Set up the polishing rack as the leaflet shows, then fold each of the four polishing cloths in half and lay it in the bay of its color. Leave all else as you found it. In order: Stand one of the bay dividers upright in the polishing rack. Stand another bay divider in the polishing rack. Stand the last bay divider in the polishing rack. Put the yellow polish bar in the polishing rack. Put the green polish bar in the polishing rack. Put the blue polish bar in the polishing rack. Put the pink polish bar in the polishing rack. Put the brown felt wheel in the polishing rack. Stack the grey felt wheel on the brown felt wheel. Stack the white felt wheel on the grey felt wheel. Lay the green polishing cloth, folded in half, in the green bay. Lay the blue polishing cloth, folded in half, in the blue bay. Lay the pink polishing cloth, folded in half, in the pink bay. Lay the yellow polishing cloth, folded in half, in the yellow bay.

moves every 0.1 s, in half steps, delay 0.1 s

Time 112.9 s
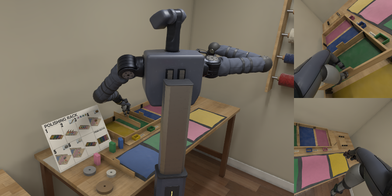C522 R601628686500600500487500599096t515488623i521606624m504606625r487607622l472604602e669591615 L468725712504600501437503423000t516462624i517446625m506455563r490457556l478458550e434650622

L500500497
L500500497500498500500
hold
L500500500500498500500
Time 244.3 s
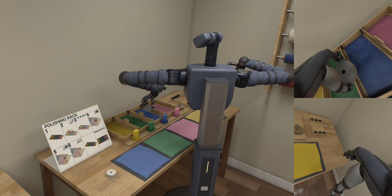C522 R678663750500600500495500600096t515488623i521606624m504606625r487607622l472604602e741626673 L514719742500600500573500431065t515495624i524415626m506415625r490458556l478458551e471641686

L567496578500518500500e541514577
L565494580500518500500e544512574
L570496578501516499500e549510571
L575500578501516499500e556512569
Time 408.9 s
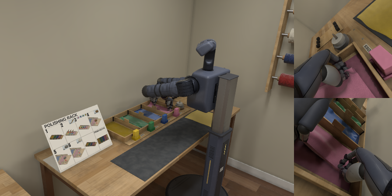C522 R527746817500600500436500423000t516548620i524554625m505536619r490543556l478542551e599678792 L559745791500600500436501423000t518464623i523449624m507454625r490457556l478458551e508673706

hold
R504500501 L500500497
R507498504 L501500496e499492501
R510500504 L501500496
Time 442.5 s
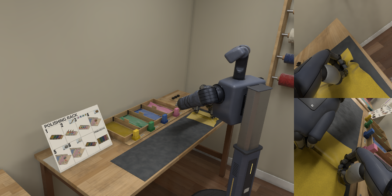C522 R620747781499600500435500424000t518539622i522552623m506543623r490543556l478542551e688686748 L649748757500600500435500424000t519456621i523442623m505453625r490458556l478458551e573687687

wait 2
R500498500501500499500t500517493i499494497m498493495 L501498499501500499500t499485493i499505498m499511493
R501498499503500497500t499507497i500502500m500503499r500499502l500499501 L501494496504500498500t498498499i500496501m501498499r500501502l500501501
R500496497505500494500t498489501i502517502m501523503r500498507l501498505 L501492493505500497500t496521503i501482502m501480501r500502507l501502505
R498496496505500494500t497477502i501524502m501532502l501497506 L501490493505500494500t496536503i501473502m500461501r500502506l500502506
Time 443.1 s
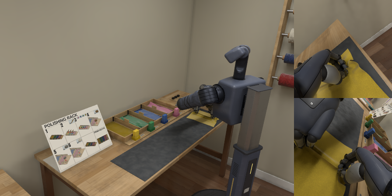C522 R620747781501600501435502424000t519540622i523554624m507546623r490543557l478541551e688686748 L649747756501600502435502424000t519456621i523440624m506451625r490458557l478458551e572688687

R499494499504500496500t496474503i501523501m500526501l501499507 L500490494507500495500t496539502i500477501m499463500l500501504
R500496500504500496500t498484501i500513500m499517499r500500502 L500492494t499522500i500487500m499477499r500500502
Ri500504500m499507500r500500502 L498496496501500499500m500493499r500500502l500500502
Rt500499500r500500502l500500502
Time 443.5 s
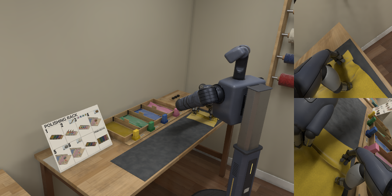C522 R620746781505600505435507424046t515516624i524578625m507576625r490541563l479539558e689686748 L650746755504600505435506424064t515493624i524414626m506413625r490460563l478460556e569689685

Lr500500503l501501503
Rr500499501
R499498499r500499501 L501500499t500499500
R497492495 L501494496
R492486491r500500501 L500486492
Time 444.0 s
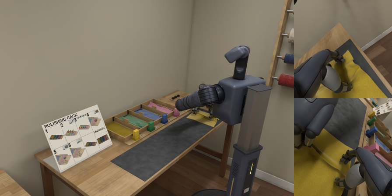C522 R620745780505600505435507424048t515515624i524578625m507579625r490540565l479539560e689685748 L650745755504600505435507424064t515493624i524414626m506413625r490460566l479461560e569689685

R489480485499500501500 L494478486499500501500
R483474480 L492474479
R479474476499500501500 L487472475499500501500
R479478476497500503500 L486476474497498503500
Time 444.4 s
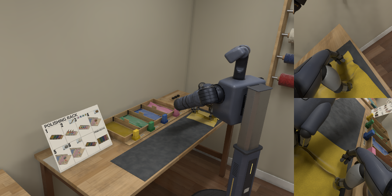C522 R616740776504600504435506424048t515515624i524578625m507579625r490541566l479539560e690685748 L648740750503600504435506424064t515493624i524414626m506413625r490460566l479461560e565687684

R486486485 L491486484
hold
R500500500
hold
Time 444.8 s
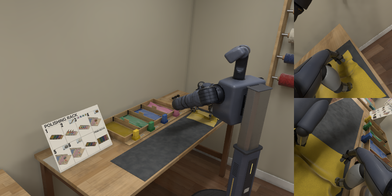C522 R615738774503600503435504424048t515515624i524578625m507579625r490541566l479539560e690686748 L647738748502600504435504424064t515493624i524414626m506413625r490460566l479461560e563687684

Rt500504500i500496500m500496500 L499500499t500495500i500504500m500504500
R497502495t500512500i500488500m500488500 L495502493t500487500i500512500m500512500
R492504488t500512500i500488500m500488500 L494502486m500512500
R485504481t500511500i500488500m500488500 L490504478497502500500t500489500i500512500m500512500
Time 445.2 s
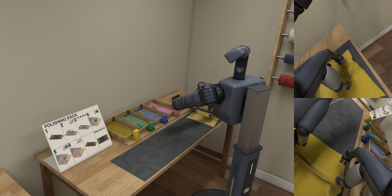C522 R614739773503600503435504424034t515522624i524571626m507571626r490541566l479539560e690686748 L646738747502600504435504424050t515485624i524421626m506420626r490460566l479461560e563687683

R482504478499500501500t500510500i500495500m500494500 L489506474t500491500i500513500m500512500
R483506477t500503500i500495500m500495500 L487510472499500501500t500491500i500513500m500512500
R483508477499500501500t500503500i500496500m500496500 L484512473t500491500i500509500m500512500
R483514477497500503500i499498499m500498499 L486516474497500500500t500491500i500506500m500506500
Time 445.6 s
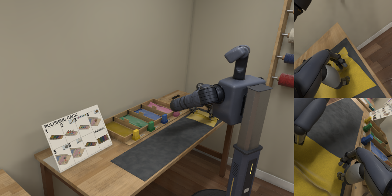C522 R611740769502600503435503424016t515531624i524562626m507562626r490541566l479539560e689688747 L644740742502600502435503424023t515474624i524436626m506435626r490460566l479461560e559688680

R483520480t501510497i499495498m500495498r500500498l500500498 L487522475t500499499i500503499m500502499
R486524485499500501500t500502499i500498499m500498499r500499500l500500499 L490524481499500501500t501492498i499507498m500505498r500500498l500500498e491504492
R492524491499500501500t501510497i499495499m499495498r500500498l500500498 L492526488497500503500t500499500i500501500m500501500r499500500l499500500e496504496
R497524495t502515495i499492498m499492497r500500497l500500497 L497522495t500491498i499504499m500505499r500500499l500500499e501506496
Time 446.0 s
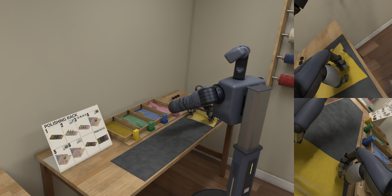C522 R607744765501600501435501424006t515537623i524558624m506558624r490540565l479539559e687690745 L641745737501600501435501424010t516467623i523443624m506441624r490460565l479461559e556690677

R497518497t502520492i498490497m499490496l501500497 L500518497t501485495i499507498m499507497r500500497l500499498
R499510499t499492503i501504502m501504502r500500502l500500502 Lt500501500i500499500m499500500r500500501l500500501
Ri501505502r500500502l500500502 L501502499t500497499i500501499m500501499r500500499l500500499
Lt499508504i501494502m501494503r500500502l500500502
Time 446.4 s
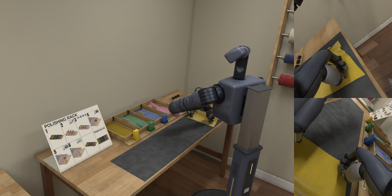C522 R607748764500600501435501424000t516543622i523556624m506554623r490540564l479539558e686692744 L641748736500600500435500424000t516459622i523445624m506445623r490460565l479461558e556691676

Rr500500501l500500501 Lr500500501
hold
R500502500 L500502500i500499500m500499500
R500504500r500500501 L500504500t500501500
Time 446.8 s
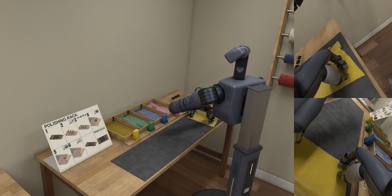C522 R607748764500600501435501424009t515534624i524559625m507559625r490540565l479539559e686692744 L641748736500600500435500424010t515465625i524441626m507441626r490460566l478461560e556691676

R500504500 L500504500
R500504500 L500504500
R500504500 L500504500
R500506500 L500506500
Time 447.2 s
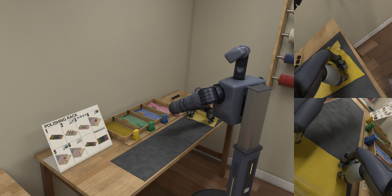C522 R607748764500600501435501424009t515534624i524559625m507559625r490540566l479539559e685692744 L641749736500600500435500424010t515466625i524441625m507441625r490460566l478461560e557691676

Ri500501500
hold
Lt501500500
Rt500501500
Ri500502501
hold
R500506500 L499506499
R495506493 L491504492t502500499
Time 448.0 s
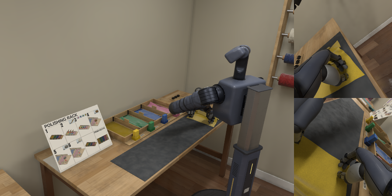C522 R607748764500600501435501424010t515534625i524558625m507559625r490540566l479539559e685692744 L641749736500600500435500424010t514466624i524441625m507441625r490460566l478461560e557692676

R489504488 L486504485
R485506481497500500500 L482506481t502501500
R482506478t501504499i500503501 L480506480t500501501
R483504477t501507498 L479506479t499498499i499505498m500502499
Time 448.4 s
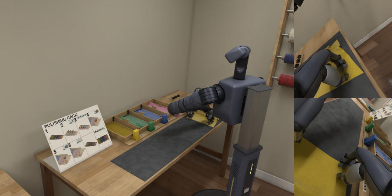C522 R605748762500600500435500424015t514528626i524559626m507559625r490540566l479539559e685692743 L639749733501600501435501424012t516466624i524437626m507441625r490460566l478461560e554692674

R483504477t501509498i500502500 L479506479t500490497i499509497m499505498r500500498l500500498
R483504480t501507498 L479506479t501486495i498511497m499507497r500500497l501500497
R483504480500500500500t500502499 L482504478t501487495i498510497m499507497
R485504481t500501500 L483504480t501492497r500500497l501499497
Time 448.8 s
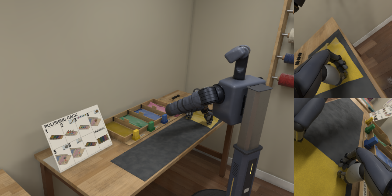C522 R602749758500600500435500424007t516536624i523558625m507559625r490540566l479539559e683693743 L635749729501600500435501424000t516456621i523444624m506446623r490460564l479460557e550692670

R485504481t499499500i501504501 L482504481t499511504i501496502m501494503r500500502l500500502
R485504481m499501501 L482504481i501495502r500500502l500501502
R483504480t499500500i501504501 L483506480i501495502
R483504480t500502500i501501501m500501501 L482508478i501499500r500500502l500500502
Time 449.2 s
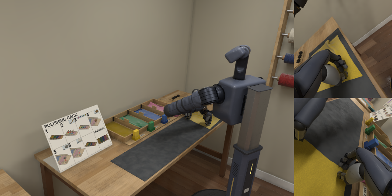C522 R598749754500600501435501424013t515532625i524562626m506559625r490540566l479539559e681694741 L631748725501600501435501424010t515464624i524436627m506441625r490460565l479461558e546692665

R483504480t500504500i500498500 L482508476i501503499
R485506478 L482508476i500508498l500500501
R485506478t501508499 L480508477i499510498
R482506478t501511498 L480506477i498511498
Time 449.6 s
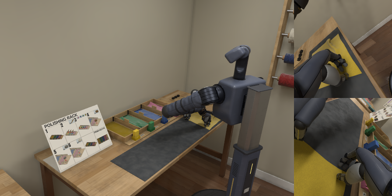C522 R596748751501600501435501424017t514527626i524560626m506559626r490540566l479539559e680695741 L629748721501600501435502424013t515466624i525434627m507441625r490460566l479461560e543692662

R483504480t502512498 L482506478i498511497
R489504485t502513497 L487506488i498510497
R495504493t502510497
Li500499500
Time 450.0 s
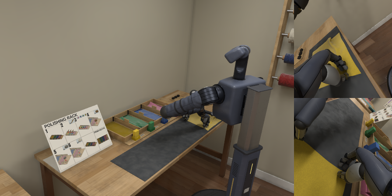C522 R593748748501600501435501424008t515536624i524560626m506559626r490540566l479539559e679695740 L626749718501600501435501424008t515465624i523445624m507439626r490460566l479461560e541692659

Rt501504498 Li501496501
Rt500499500 Li501495501m499502499
Rt499495502 Li500497501
R499494501t499494502 L499498499m499503499
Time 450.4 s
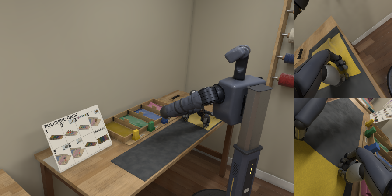C522 R593749747500600500435500424004t516540623i524559625m506559625r490540566l479539559e679696740 L626749718501600500435501424009t516465624i524441625m506440625r490460566l479461560e540692659

R500486503t499495501m500501500 L500490500t499501500
R503476505 L504480504500502500500m500501500
R506472505500502500500 L507476507m501499500
R506482503 L506484505
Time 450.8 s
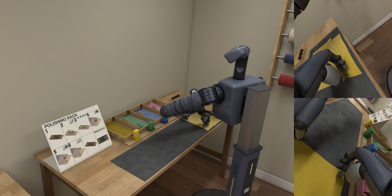C522 R594744749500600500434500425010t515535624i524559626m506560625r490540566l479539559e680694741 L627745719501600500434500425010t515466624i523441625m506442625r490460566l479461560e540690661

hold
R500500500 L500498500
hold
R501498501t500495500i500504500m500504500 L501498501t500505500i500495500m500495500
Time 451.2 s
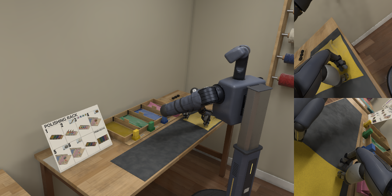C522 R594743749500600500434500425010t515535624i524559626m506560625r490540566l479539559e680694741 L627744719501600500434500425010t515466624i523441625m507441625r490460566l479461560e541690661

R510492509t500487500i500513500m500512500 L505488507t500513500i500487500m500487500
R518484516t500483500i500516500m500516500 L509478514500502500500t500516500i500484500m500484500
R521484521500502500500 L517478517
R521488521t500493500 L518484519
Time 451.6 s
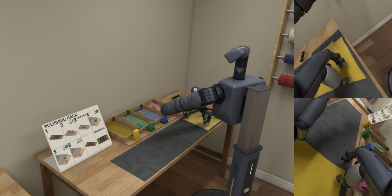C522 R597741751500600500434500425036t515521624i524572626m506573625r490540566l479539559e682693742 L628741721501600500433501425036t515479624i523427625m507427625r490460566l479461560e541689663

R523490523 L518488522500502500500
R524492524500502500500 L520492523
R525496523 L520494523
R525500523 L521496521
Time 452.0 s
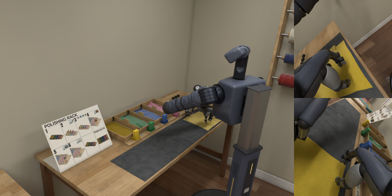C522 R602739756500600500433500426044t515517624i524576626m506576625r490540566l479539559e685692744 L633739726501600500433500426043t515482624i523424625m507424625r490460566l479461560e545688668

R525500523 L521498521500502500500
R525500523500502500500 L521498521
R524502524 L521500521501502501500
R523504526 L522504520
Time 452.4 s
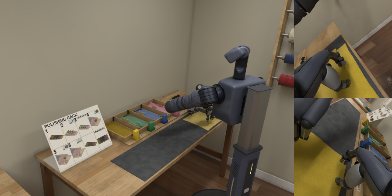C522 R607739761500600500432500427044t515517624i524576626m506576625r490540566l479539559e689691745 L637738731500600500432500427043t515483624i523424625m507424625r490460566l479461560e550688673

R523504526500502500500 L520506520e521496521
R524506524 L518508522500502500500
R523510523500502500500 L515512522
R518514519 L514516518
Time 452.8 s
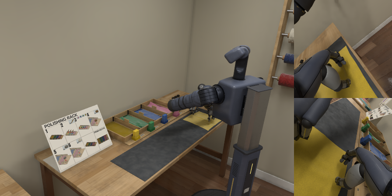C522 R613741767500600500431500427044t515517624i524576626m506576625r490540566l479539559e692691745 L641740736500600500431500428043t515483624i523424625m507424625r490460566l479461560e554687678

R511516512 L509516511
R507514507 L506514505
R503508503
hold
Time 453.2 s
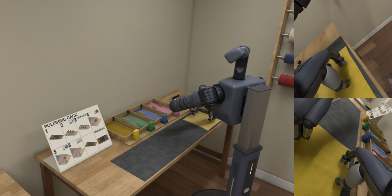C522 R615744770500600500431500428044t515517624i524576626m506576625r490540566l479539559e693691745 L643743738500600500431500428043t515483624i523424625m507424625r490460566l479461560e558689679

L500500500
hold
R499500499
R497502497 L500502500
R498506496 L500506500
R498508496 L500510500
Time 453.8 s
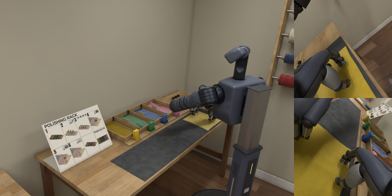C522 R615744770500600500431500428044t515517624i524576626m506576625r490540566l479539559e692691745 L643744738500600500431500428043t515483624i523424625m507424625r490460566l479461560e558689679

R499510499500502500500 L501512501
R499510499 L501512501500502500500
R497508497 L503510500
R498508496 L501508499
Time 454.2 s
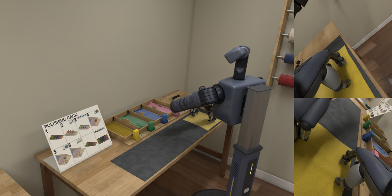C522 R614746769500600500430500428044t515517624i524576626m506576625r490540566l479539559e692692744 L644746738500600500430500428043t515483624i523424625m507424625r490460566l479461560e559690679

R500506494
L499502501
hold
R500500500 L500500500
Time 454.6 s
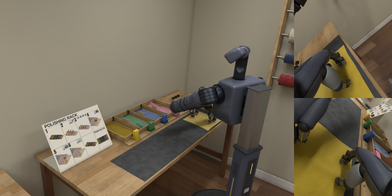C522 R614747768500600500430500428044t515517624i524576626m506576625r490540566l479539559e692693744 L644747738500600500430500428043t515483624i523424625m507424625r490460566l479461560e559690679

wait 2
R500502500 L500502500
R500506500 L500506500
R499508499 L500506500
R499506499 L500506500
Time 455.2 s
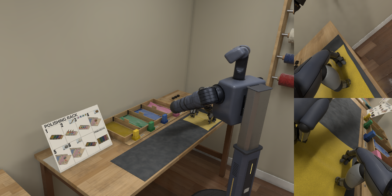C522 R614748768500600500430500428044t515517624i524576626m506576625r490540566l479539559e692693744 L644748738500600500430500428043t515483624i523424625m507424625r490460566l479461560e559691679

R500506500 L501506499
R500508500i500501500 L501506499
L499508499
L499508499i501499500
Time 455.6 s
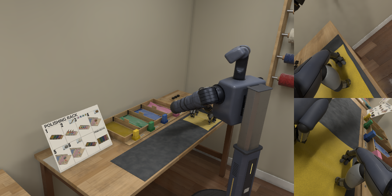C522 R614749768500600500431500428044t515516624i524575625m506576625r490540566l479539559e691693744 L644749738500600501430500428043t514483624i524424625m507424625r490460566l479461560e559691678

hold
Rt501501500 Lt501500501
Ri500502500
Rt501502500 Li501499501
hold
Ri499502500m499501500
Rt501505500i500497500m500497500 Lt501495500i500504500m500503501
Rt500505500i500496500m500496500 Lt501494500i500506500m500504501
L499508499
Rt500501500i500495500m500495500 Lt501496500i500507500m500506500
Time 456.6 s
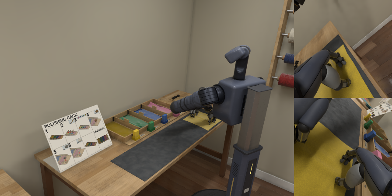C522 R614749768500600500431500428043t515517624i524575625m506575625r490540566l479539559e691693744 L644749738500600501430500428042t514482625i524425626m507426626r490460566l479461560e559691678

Ri500495500m500495500 L499508499t500499499i500503499m500506499
Rm500495500 Lm500506499
Ri500494500m500495500 Lm500506499
Ri499499500m500495500 Li500501500m500505500
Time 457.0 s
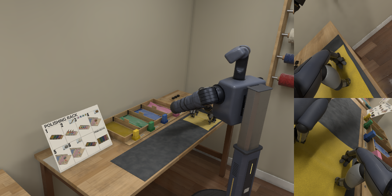C522 R614749768500600500430500428040t515516625i524573626m506569625r490540566l479539559e691693744 L644749738500600501430501428036t515481624i524426626m507432625r490460566l479461560e559691678

Rm500495500 Li500501500m500504500
Rt500501500m500495500 L499508499m500504500
R503508503m500495500 Li500501500m500504500
Rm500495500 Lm500504500
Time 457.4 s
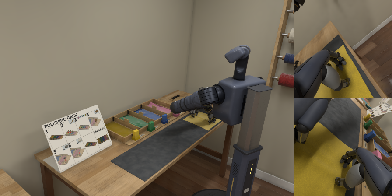C522 R614749768499600500431499428036t514516624i524574626m506562625r490540566l479539559e691693744 L644749738500600501430501428034t514481624i524426625m507438625r490460566l479461560e559691678

Rm500495500 Lm500504500
Rm500495500 L499510499m500505500
Rm500495500 Lm500505500
Rm500495500 L499508499t501500500m500505500
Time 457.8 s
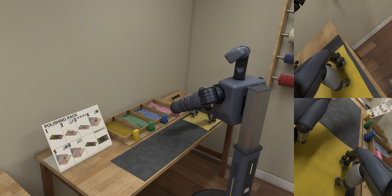C522 R614749768500600500431499428034t515516624i524574626m506557625r490540566l479539559e691693744 L644749738500600501430501428031t514481624i524426625m507443625r490460566l479461560e559691678

Rt500503500i500498500m500499500 Lm500505500
Rt501513498i500494499m499495497r500500499l500500499 Lm500505500
Rt502523496i499489498m499490495r500500497l501500497 Lm499506500
Rt502529492i499485496m499487493 Lt501493499i500503499m499503498
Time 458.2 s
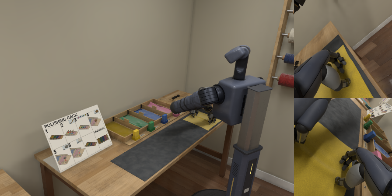C522 R614749768499600500431499428026t515521624i524572626m506554624r490540566l479539559e691693744 L644749739500600501430501428029t515481624i524426625m507448626r490460566l479461560e560691678

Rt502522493i498484496m499490495r500500497 Lt501483497i499508499m499507496r500500498l500500498
R503508503t501513496i499488497m499493498r500500497l500500498 Lt502474493i499512497m499511493r500500497l501500497
Ri499493499m499494499r500500497l500500498 Lt502475493i498513498m499510495
Rt500506498i499493499m500494499r500500497l500500498 Lt501484495i499513497m499508497r500500497l501499497
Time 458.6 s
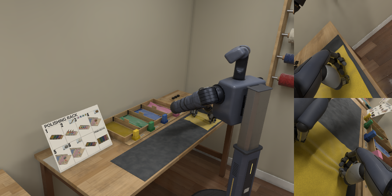C522 R614749768500600500430499428000t517543619i523559623m505544620r490540562l479539556e691693743 L644749738500600501430501428010t516467622i524430625m506454622r490460564l479461558e560691678

Rt500507497i499492498m500494498r500500497l501501498 Lt500490497i499509498m499507498r500500497
Rt500508498i499491498l500501498 Lt500493498i500507498m499506498l500500498
Rt500508497m500495498r500501497l500501498 L497504500t499494498i499506499r500500497l500500498
Rt500509497i499490497l500501498 Lt499494498i499507499l500500498
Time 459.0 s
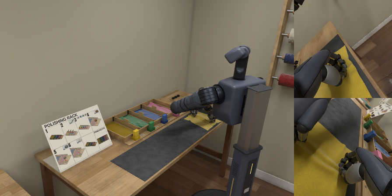C522 R614749768500600500431499428000t518545619i523558624m505540620r490540559l479540553e691693743 L644749738500600500430501428000t518454618i523440623m505461620r490460561l479460555e560691678

Rt500510496i499489497 Lt499493498i499508499r500499497l500499498
Rr499501499l500501499 L497506500t499492498i499508498l500499498
hold
Rt500507497r499501499 Lt500491496i499509497r499499498
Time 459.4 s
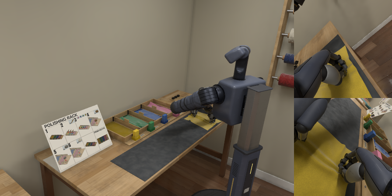C522 R614749768499600500430499428000t518549618i523555624m505537619r490541557l479541552e691693744 L644749738500600501430501428000t518453619i523441624m505462620r491460558l479460553e560691678

Ri498491496r500502499 Ll500499499
R504502504t497491506i501504501m501509506r500499510l501498508 L497502500
R499500501500500500500 L499500501500500500500r500498499
Rl500498507 L501500501t499493497
R499502499t498497503i500503501
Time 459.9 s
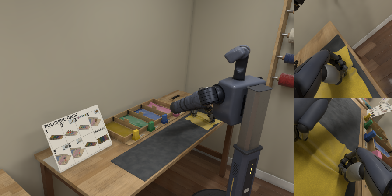C522 R614749768500600500430499428000t517547622i523556624m505541622r490540564l479539557e691693744 L644749738500600501430501428000t518451619i523445623m505461620r490458556l478458551e559691678

Rt498499502
Rt498500501
Rt498501501
Rt498502499i500499500m500501500r500500499
